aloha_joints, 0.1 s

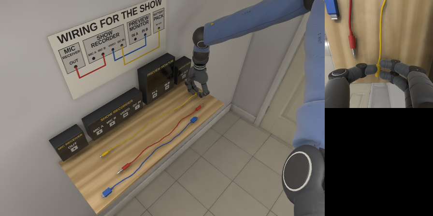R joints 13 114 -48 103 -55 14 131, 391 -876 28, -2 -3 -100, 81 -59 0, 4, tips 0 -15 159, 15 10 160, -15 12 161. Torso joints 710. Base. Camera 351 42 850, 17 -67 -72, -97 -25 0
[0.235, 1.995, -0.830, 1.791, -0.957, 0.253, 2.278, 0.02, 0.000, -0.015, 0.159, 0.015, 0.010, 0.160, -0.015, 0.012, 0.161, 0.710, 0.000, 0.000, 0.000]

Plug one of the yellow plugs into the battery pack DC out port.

[0.223, 2.005, -0.826, 1.791, -0.948, 0.261, 2.216, 0.00, 0.000, -0.007, 0.154, 0.015, 0.004, 0.157, -0.015, 0.004, 0.157, 0.709, 0.000, 0.000, 0.000]
